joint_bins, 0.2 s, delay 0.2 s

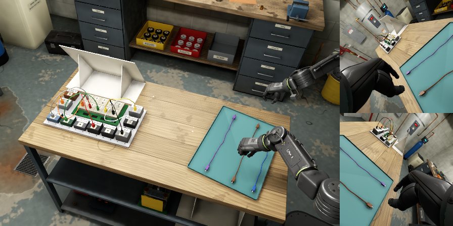R joints 89 45 -102 102 50 -62 71, 583 -172 210, 0 -3 -100, 100 0 0, 11, tips 13 23 104, 13 56 105, 5 37 63, -8 34 55, -18 33 50. L joints 94 45 -109 102 51 -59 73, 583 179 210, 0 2 -100, -100 -1 0, 11, tips 13 -22 105, 13 -56 105, 5 -37 62, -8 -34 56, -17 -33 50. Torso joints 866. Base. Camera 561 961 1214, 29 -61 -74, -88 -48 5

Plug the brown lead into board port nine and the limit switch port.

118 109 117 110 114 117 130 35 128 128 128 128 128 128 128 128 128 128 128 128 128 128 128 117 109 119 112 115 115 131 35 128 128 128 128 128 128 128 128 128 128 128 128 128 128 128 128 128 128 128
